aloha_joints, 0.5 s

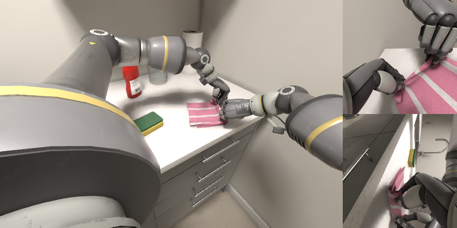R joints 106 -19 -86 39 130 -61 -129, 622 328 27, 28 64 -72, -91 41 1, 0, tips 11 36 104, 14 47 106, 6 38 53, -9 36 47, -18 35 43. L joints -40 107 55 90 111 -44 -24, 665 402 28, -1 1 -100, -85 52 1, 0, tips 11 -38 103, 19 -44 106, 3 -47 108, -10 -38 103, -23 -40 92. Torso joints 164. Camera 241 74 360, 41 68 -61, 86 -52 0
[-0.704, 1.862, 0.960, 1.577, 1.941, -0.776, -0.423, 0.00, 0.011, -0.038, 0.103, 0.019, -0.044, 0.106, 0.003, -0.047, 0.108, -0.010, -0.038, 0.103, -0.023, -0.040, 0.092, 1.848, -0.332, -1.503, 0.674, 2.277, -1.068, -2.247, 0.00, 0.011, 0.036, 0.104, 0.014, 0.047, 0.106, 0.006, 0.038, 0.053, -0.009, 0.036, 0.047, -0.018, 0.035, 0.043, 0.164]

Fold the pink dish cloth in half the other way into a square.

[-0.685, 2.046, 0.911, 1.444, 1.928, -0.994, -0.334, 0.00, 0.020, -0.078, 0.073, 0.015, -0.015, 0.089, 0.005, -0.028, 0.097, -0.010, -0.039, 0.102, -0.023, -0.040, 0.092, 1.724, -0.295, -1.355, 0.632, 2.383, -1.076, -2.276, 0.00, 0.020, 0.077, 0.073, 0.025, 0.003, 0.071, 0.006, 0.037, 0.053, -0.009, 0.036, 0.047, -0.018, 0.034, 0.044, 0.164]
